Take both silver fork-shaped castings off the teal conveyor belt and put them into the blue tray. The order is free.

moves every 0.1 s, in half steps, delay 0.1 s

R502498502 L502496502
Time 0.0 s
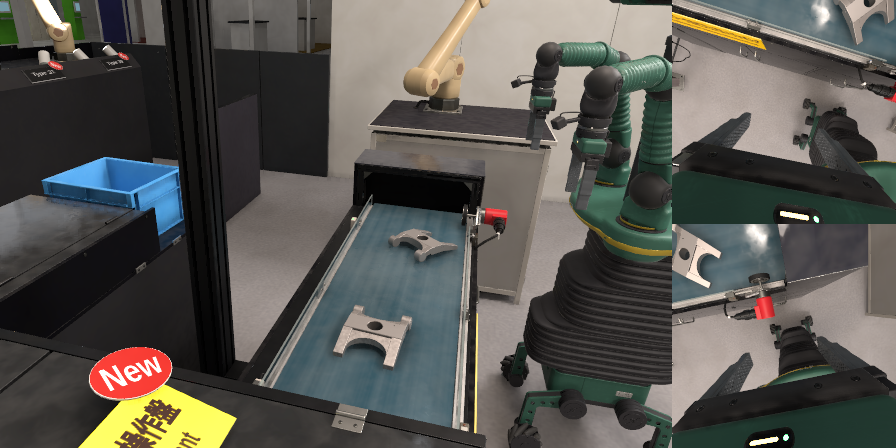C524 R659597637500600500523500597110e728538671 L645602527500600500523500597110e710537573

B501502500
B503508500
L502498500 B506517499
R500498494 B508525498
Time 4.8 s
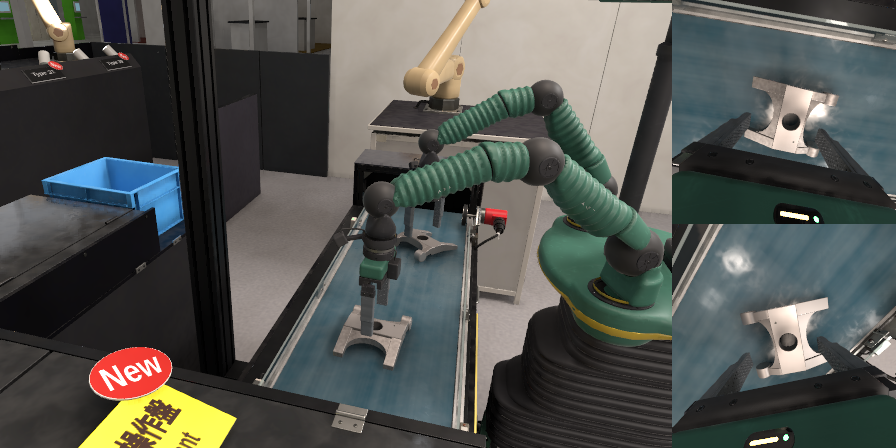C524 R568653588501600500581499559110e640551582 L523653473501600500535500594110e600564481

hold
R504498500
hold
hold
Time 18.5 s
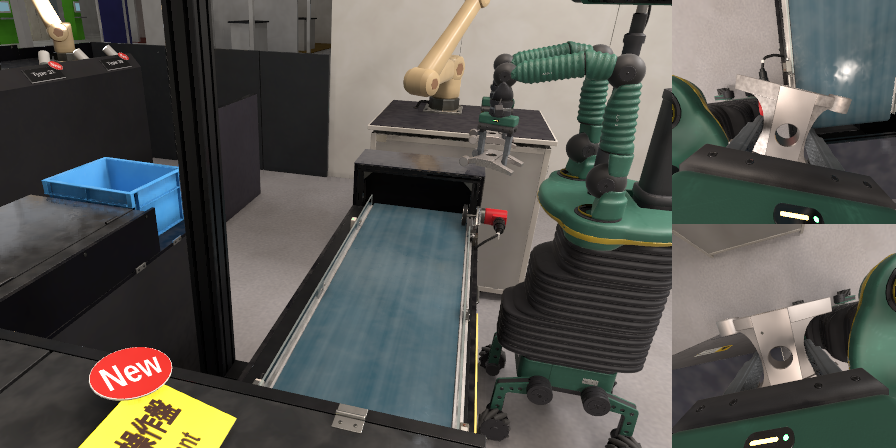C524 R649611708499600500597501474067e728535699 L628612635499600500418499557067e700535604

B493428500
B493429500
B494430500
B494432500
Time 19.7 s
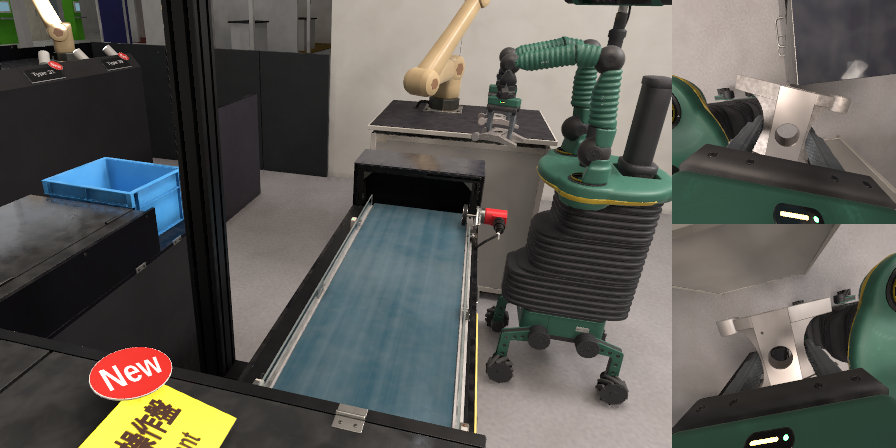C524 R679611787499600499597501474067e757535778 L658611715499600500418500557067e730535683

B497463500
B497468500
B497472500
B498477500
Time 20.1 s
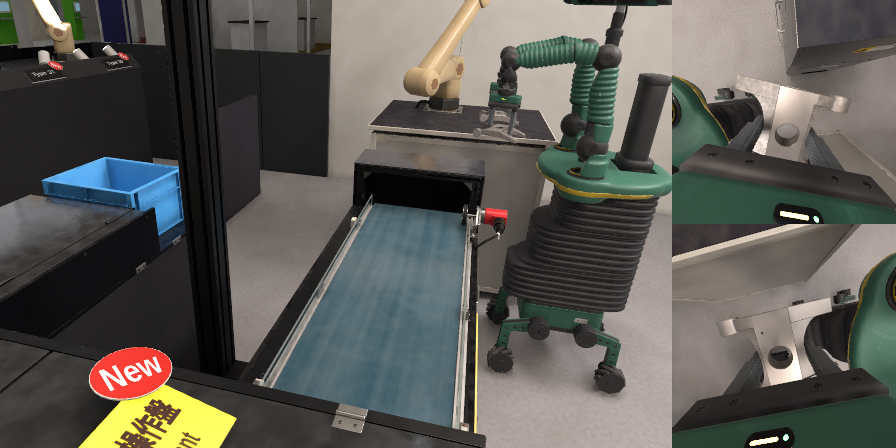C524 R685611803499600499597501474067e763535793 L664611731499600500418500557067e736535699

B499482500
B499487500
B499492500
hold
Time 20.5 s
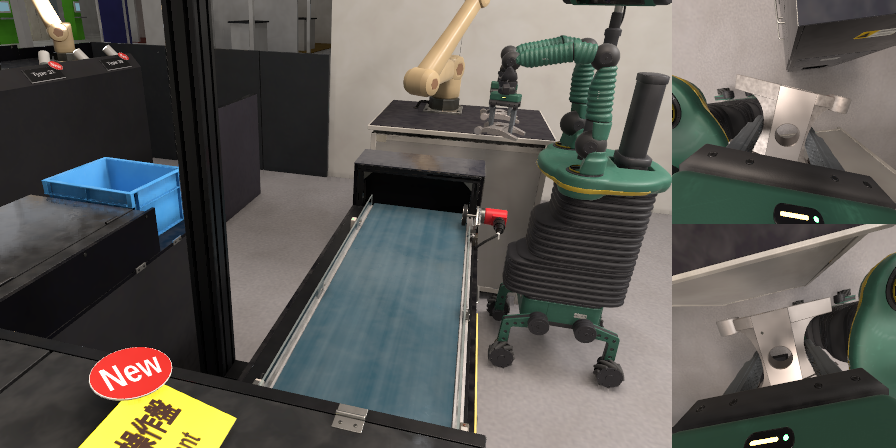C524 R687611811499600499597501474067e766535801 L666611739499600500418500557067e738535707

hold
hold
hold
hold
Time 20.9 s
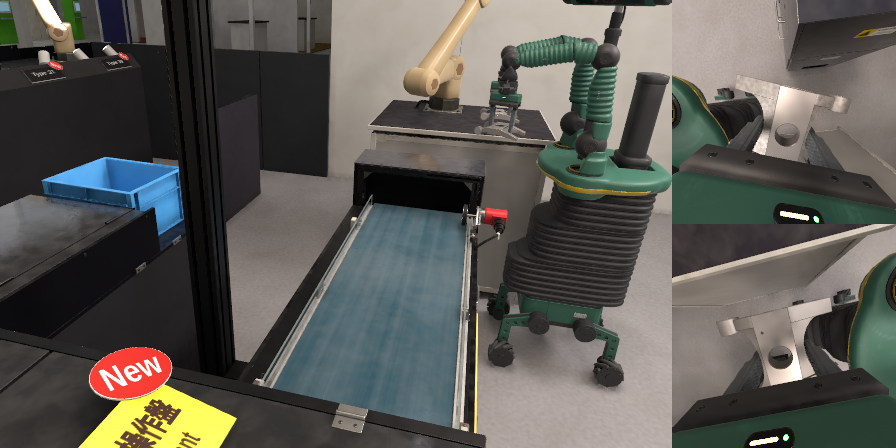C524 R688611811499600500597501474067e766535802 L666612738499600500418499557067e739535708

hold
B501500500
B503500500
B507500500
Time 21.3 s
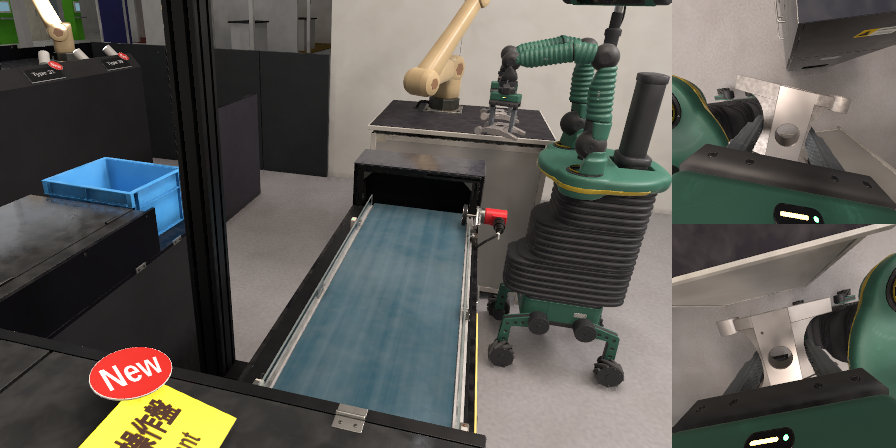C524 R688611811499600500597501474067e766535802 L667611739499600500418499557067e739535708

B511500500
B515500500
B519500500
B522500500
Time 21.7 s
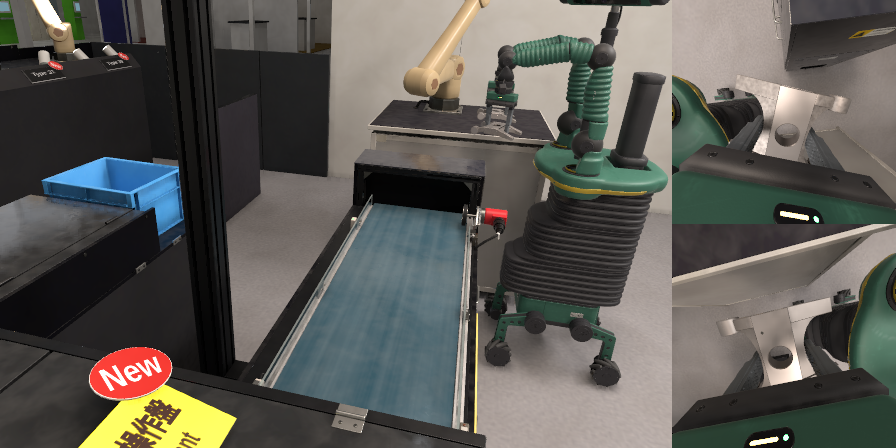C524 R683611812499600500597501474067e761535803 L662611740499600500418499557067e734535709

B526499500
B530499500
B533500500
B536500500
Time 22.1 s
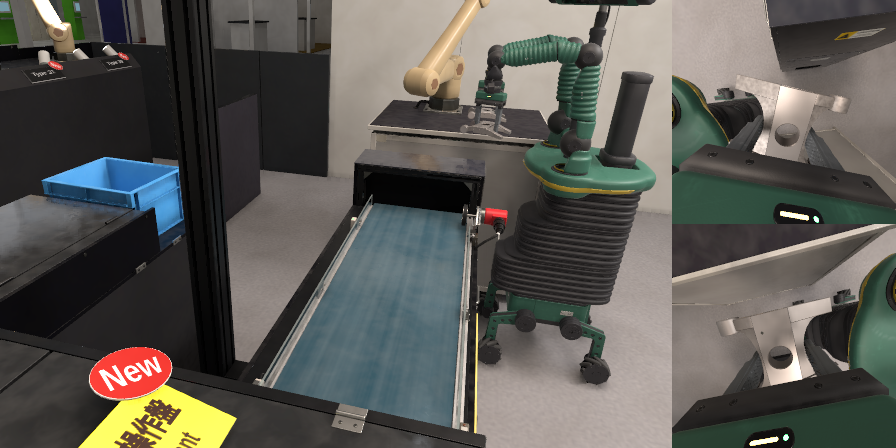C524 R673611815499600500597501474067e751535806 L652611743499600500418499557067e724535712

B540499500
B543499501
B546500501
B549500500
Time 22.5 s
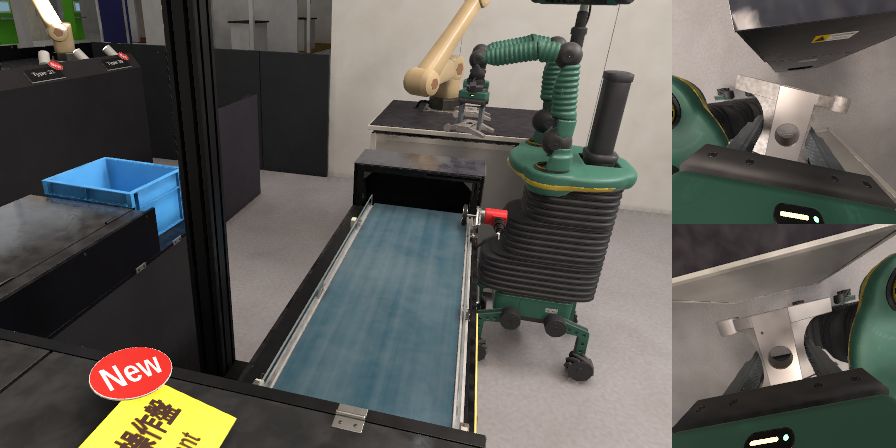C524 R656611820499600500597501474067e734535811 L635611747499600500418499557067e707535717

B552499500
B555499500
B558499500
B560500500
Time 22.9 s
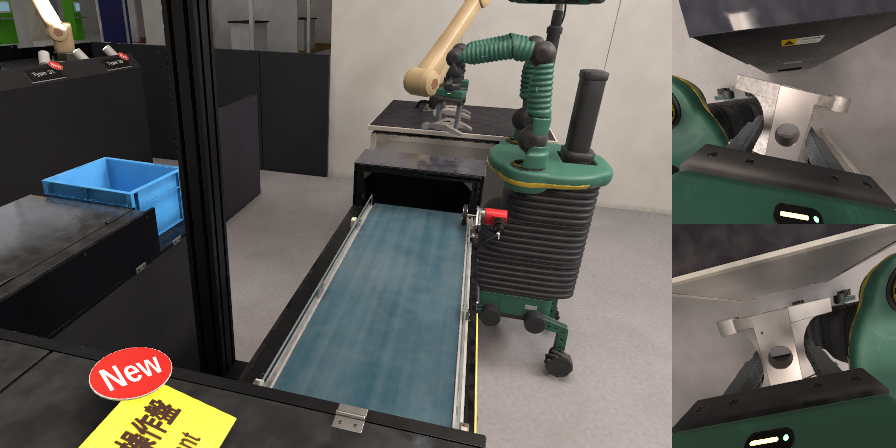C524 R634611826499600500597501474067e713535817 L613611754499600500418499557067e685535723

B562499500
B564499500
B566499500
B568499500
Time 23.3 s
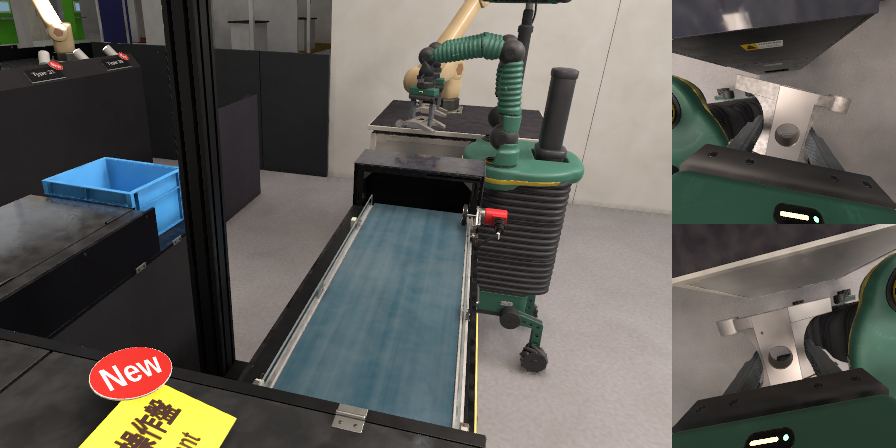C524 R608611833499600500597501474067e686535825 L587612761499600500418499557067e659535730

B569499501
B571499501
B572499500
B573499500
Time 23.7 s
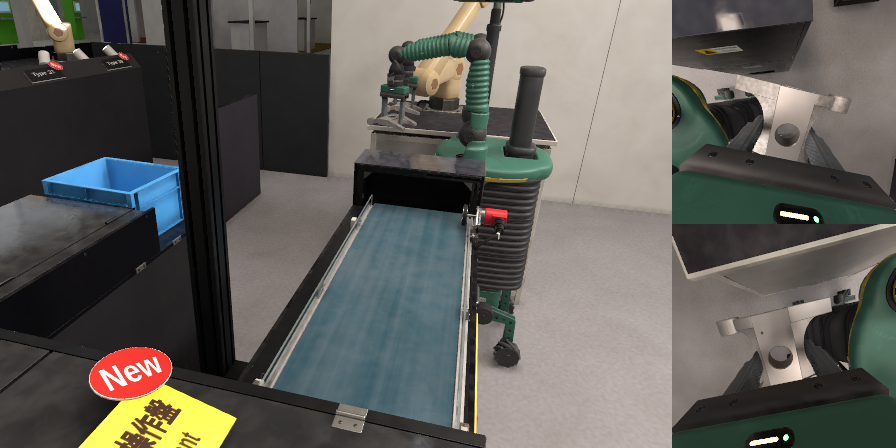C524 R579611841499600500597501475067e657535833 L558612769499600500418499557067e630535738

B574499500
B575499500
B576499500
B576500500
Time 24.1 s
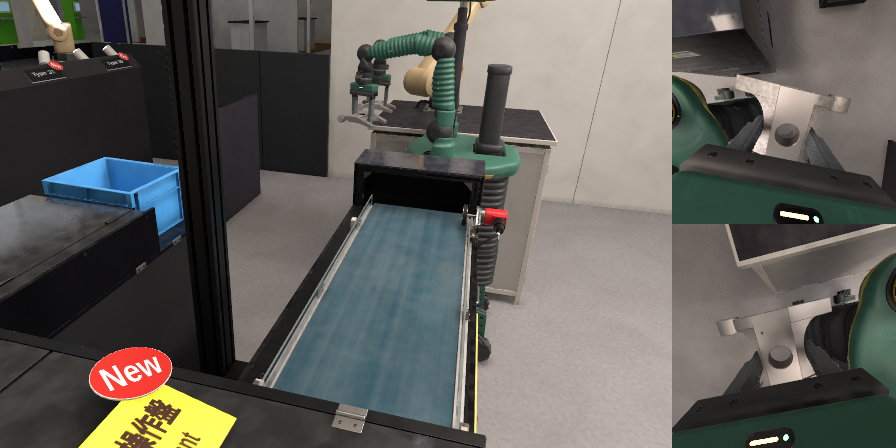C524 R548611850499600500597501475067e626535842 L527612778499600500418499557067e599535747

B576500500
B576499501
B576498501
B575499500
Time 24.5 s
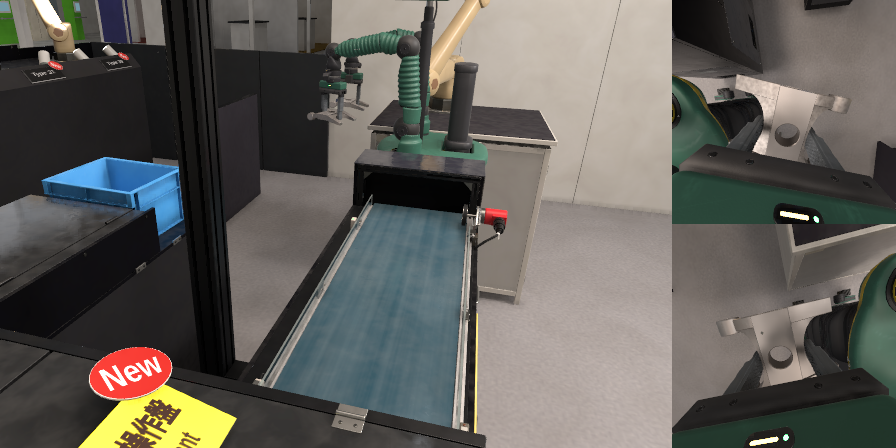C524 R515611859499600500597501475067e594535850 L495612786499600500418499557067e567535756

B574499500
B573499500
B573499500
R504492498 L504492498 B572499500
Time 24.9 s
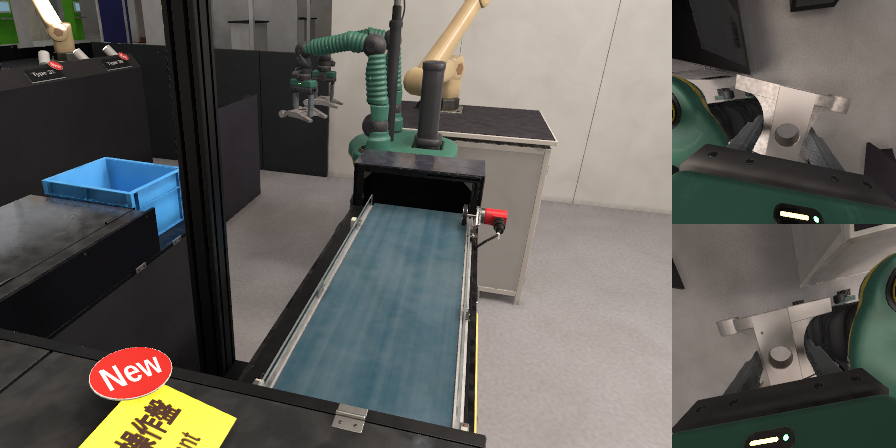C524 R484611868499600500597501475067e563535859 L463612795500600500418500557067e536535765

B570499500
B568499500
B566500501
B565500501
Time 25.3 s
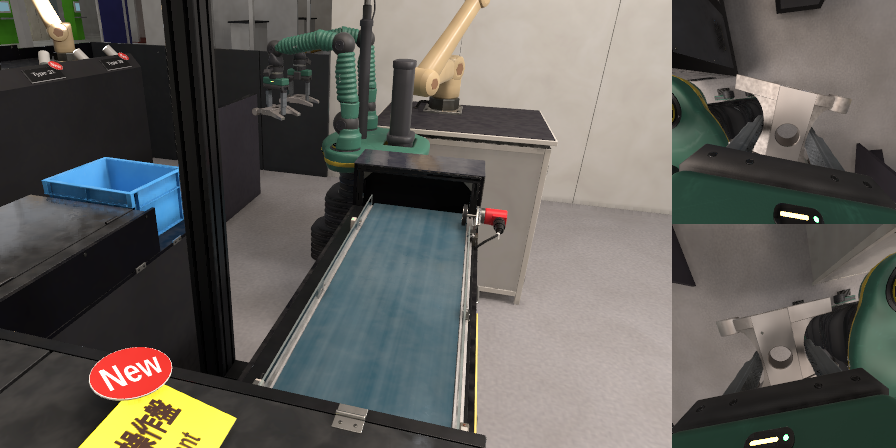C524 R454611876499600500597501475067e533535868 L433612804500600500418500557067e506535773

B563499500
B560499500
B558499500
B556499500
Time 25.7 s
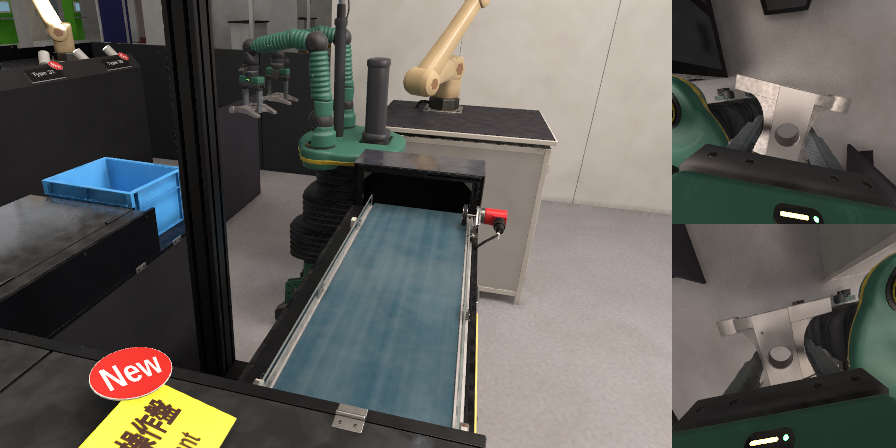C524 R427611883499600500597501475067e506535875 L407612811500600500418500557067e480535780

B553499500
B549499500
B547499500
B544500500
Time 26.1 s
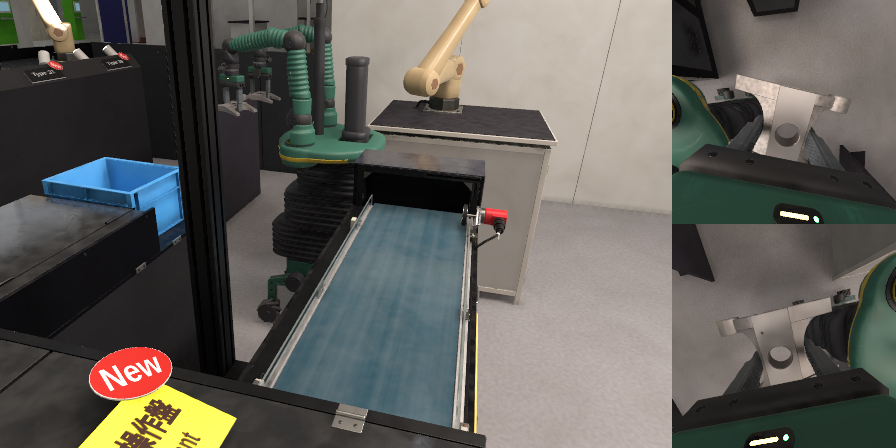C524 R405611890499600500597501475067e484535881 L384612817500600500418500557067e457535787

B541500500
B537500500
B534499501
B531500501
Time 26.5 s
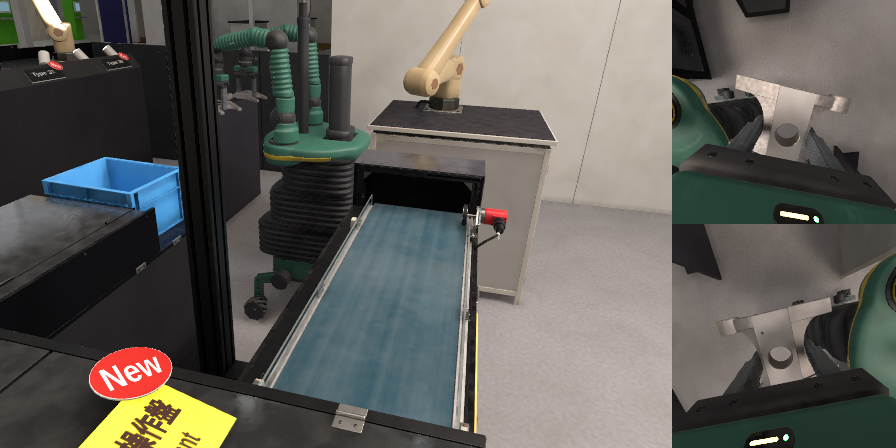C524 R387611894499600500597501475067e466535886 L367612822500600500418500557067e440535791

B527500500
B523500500
B520499500
B516500500
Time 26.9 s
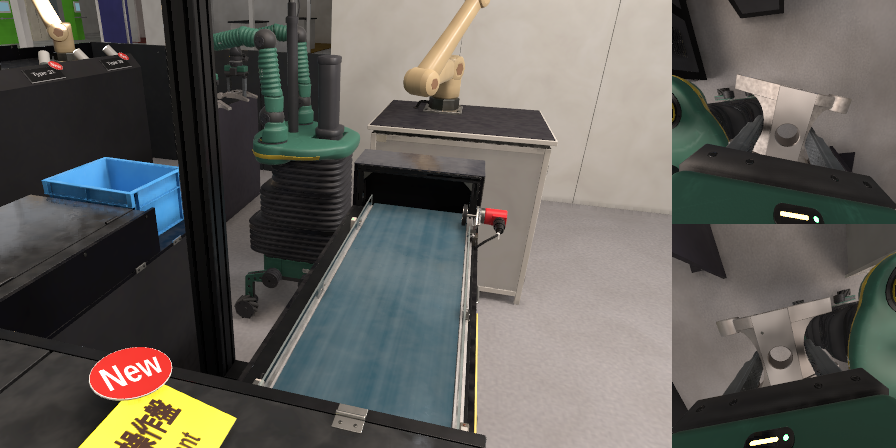C524 R376611898499600500597501475067e454535889 L355612825500600500418500557067e428535795

B512500500
B508500500
B504500500
hold
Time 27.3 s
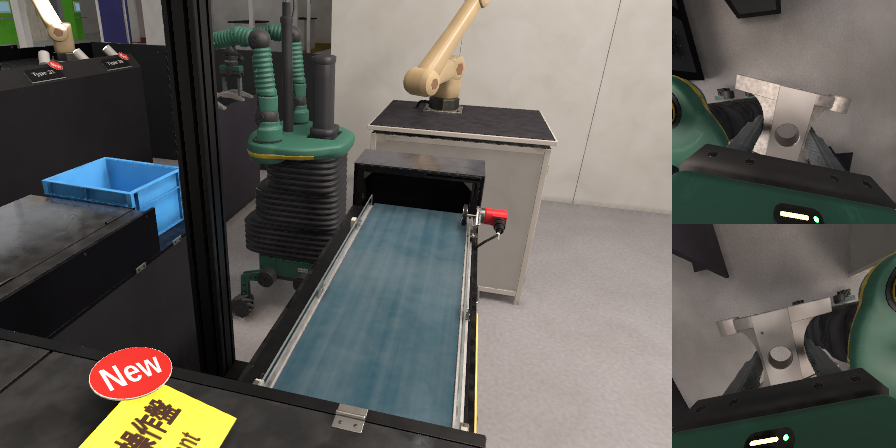C524 R370611899499600500597501475067e449535891 L350612827500600500418500557067e423535796

hold
hold
hold
hold
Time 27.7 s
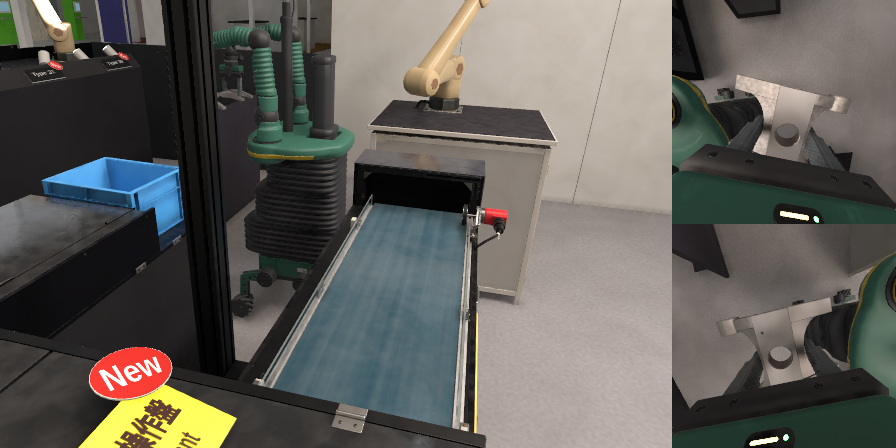C524 R370611899499600500597501475067e449535891 L350611826499600500418499557067e422535796

B501500501
B503502506
B507504513
B511506520
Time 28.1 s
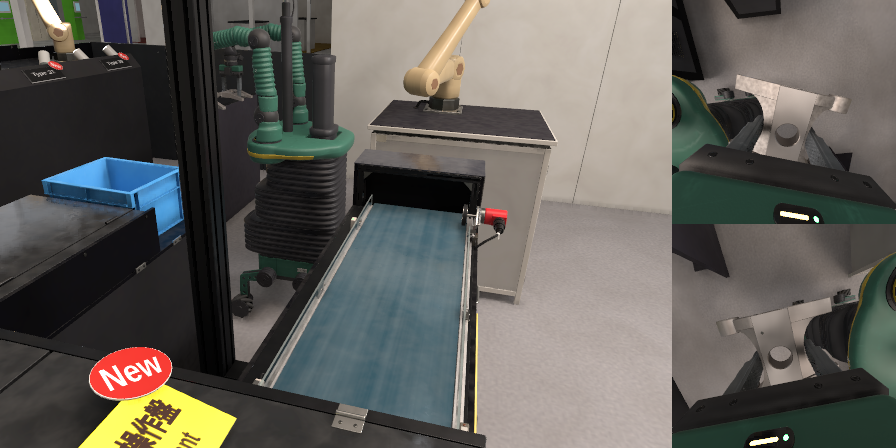C524 R369611899499600499597501476067e448535890 L349611826499600500417499556067e422535796

B514509528
B518511535
B522513542
B525515548
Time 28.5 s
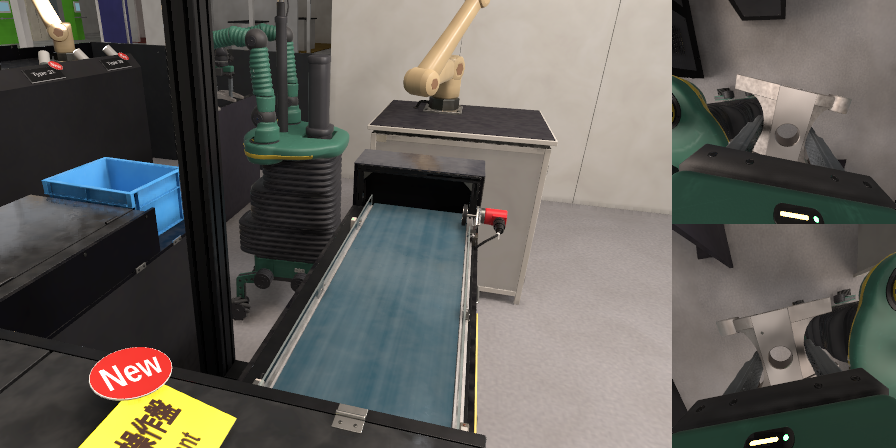C524 R358611890499600499599501484067e437535888 L344611816499600500413500549067e419535791

B527517554
B530519559
B533521564
B535522569
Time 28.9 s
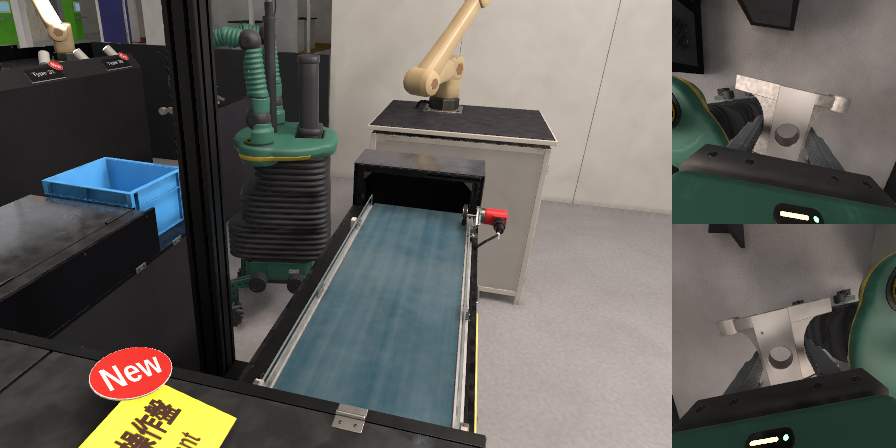C524 R338611869499600499600501500067e416535880 L336611794499600500406499534067e414535782

B537523573
B539525576
B540526579
B541527581
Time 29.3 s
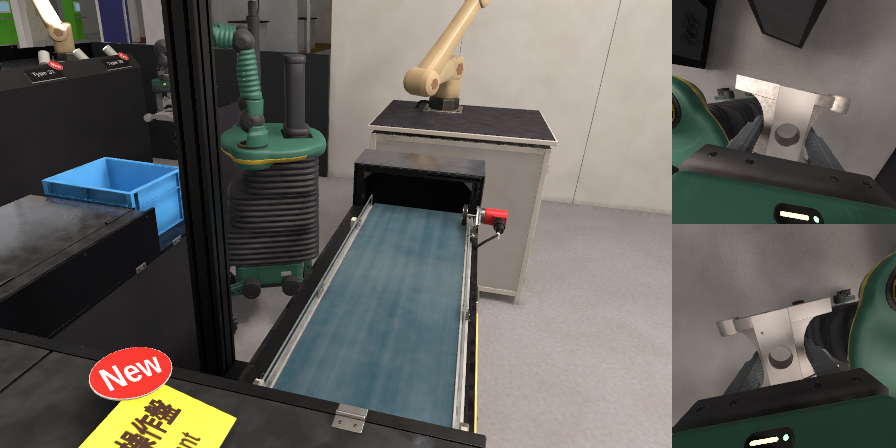C524 R316611836500600499598501522067e390535864 L330611762499600500401500513067e409535768

B542527583
B542527584
B542528583
B541528582
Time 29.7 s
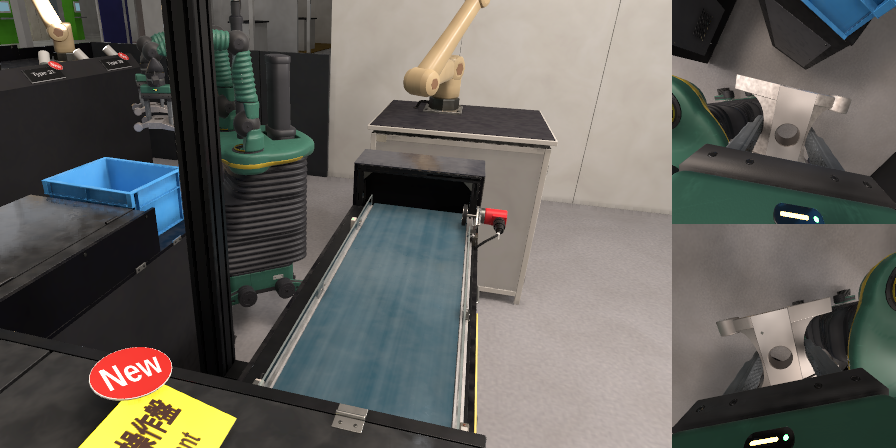C524 R300611794500600499589500545067e365535839 L333612726500600500401500488067e408535751

B541527582
B540526580
B539525577
B537524574
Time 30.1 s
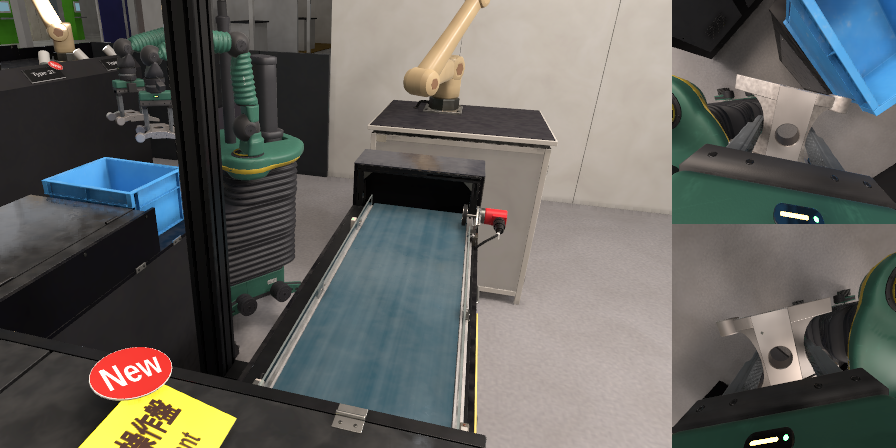C524 R296611749500600499575501566067e348535809 L345612692500600500407499464067e411535734

B536523570
B534521566
B531519561
B528518556
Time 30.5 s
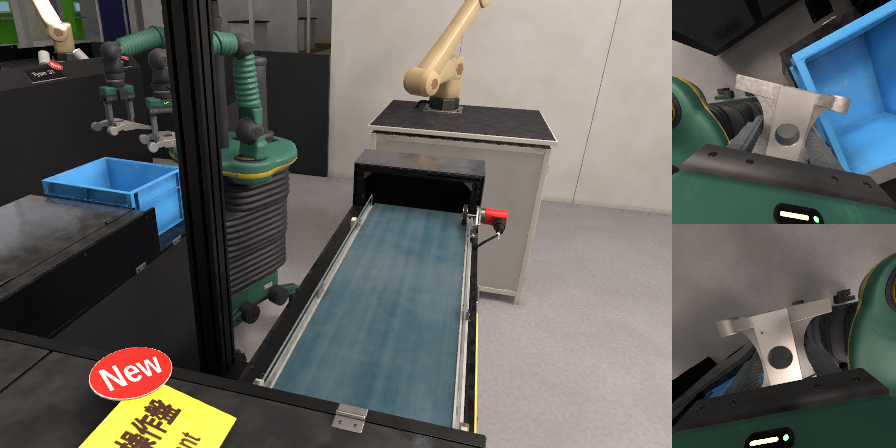C524 R302611711500600499559501580067e339535781 L361612665500600500417499445067e417535721

B525516550
B522514543
B519511537
B516509530
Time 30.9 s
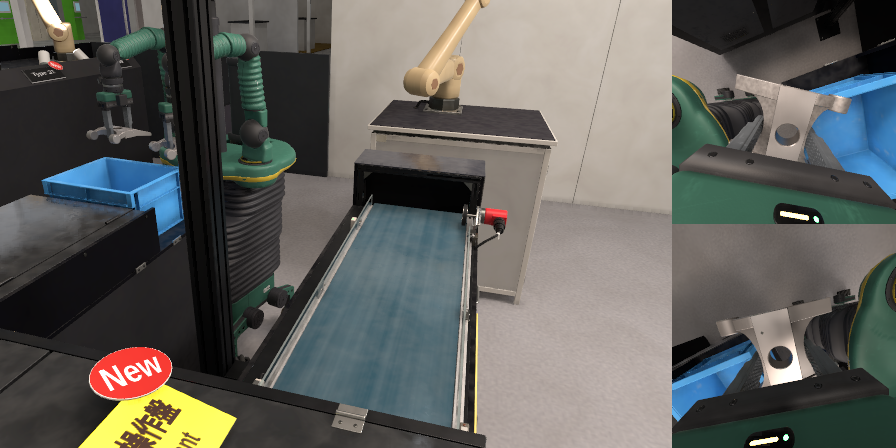C524 R311611685500600499546501589067e337535760 L377612648500600500426499433067e423535712

B512507523
B508505516
B504502508
hold
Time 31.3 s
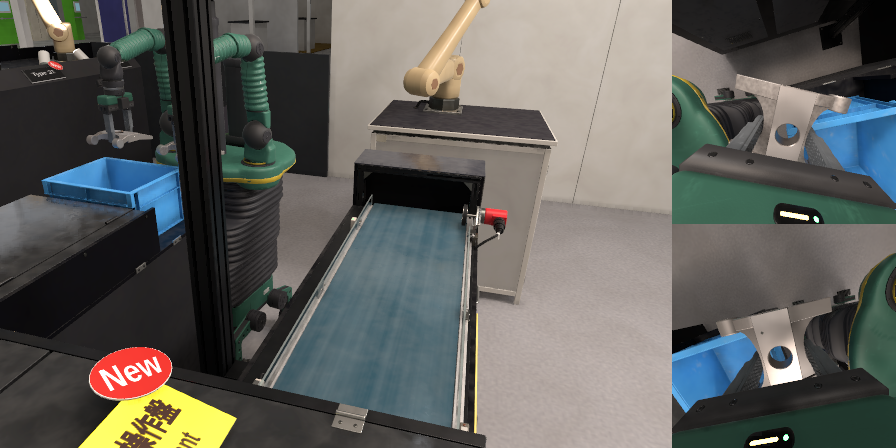C524 R317611673500600499540500592067e337535749 L385612641500600500431500427067e426535709

hold
hold
hold
hold
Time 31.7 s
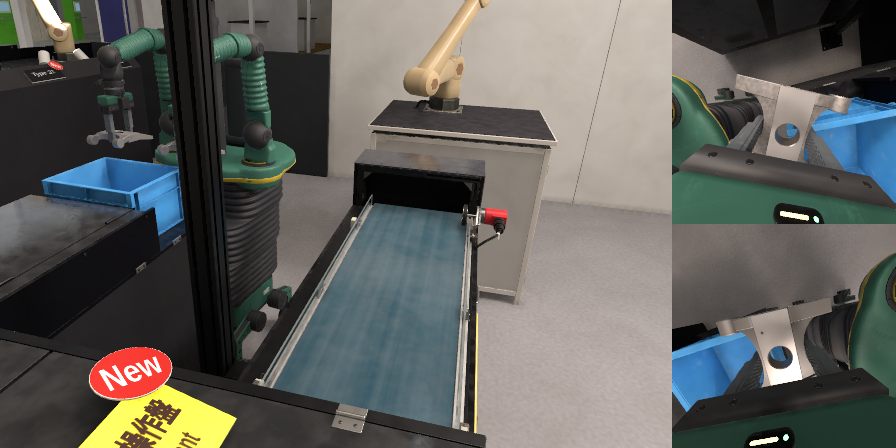C524 R317611673500600499539501592067e337535749 L385611641500600499432499427067e426535708

hold
hold
hold
R502496482500498500500
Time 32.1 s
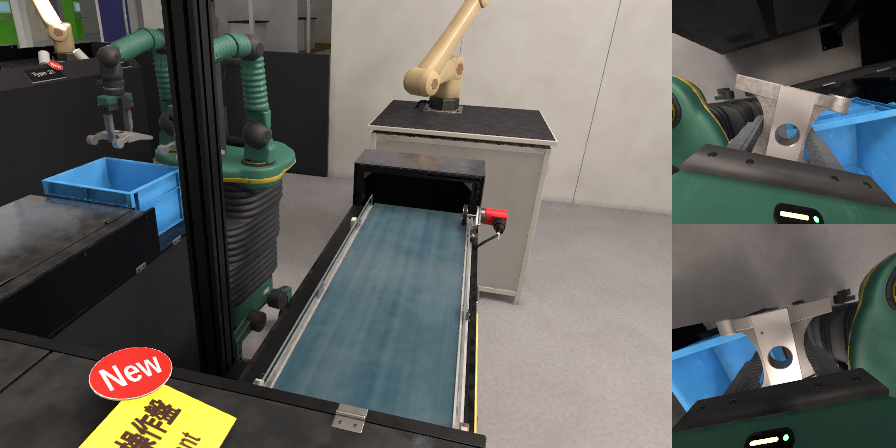C524 R317611672500600499539501592067e337535749 L385612641500600499432499427067e426535708

R501498456500496500500
R500500430500494500500
R496502416500494502500
R496504408498494502500
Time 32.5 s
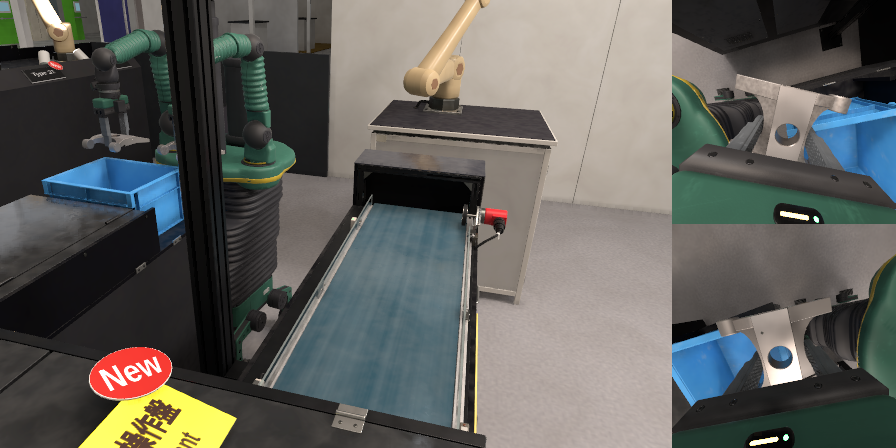C524 R316612662501600500536500593067e335536740 L385612641500600499432499427067e426535708

R498506406498492502500
R498508410498492500500
R496508416498494500500
R496506436
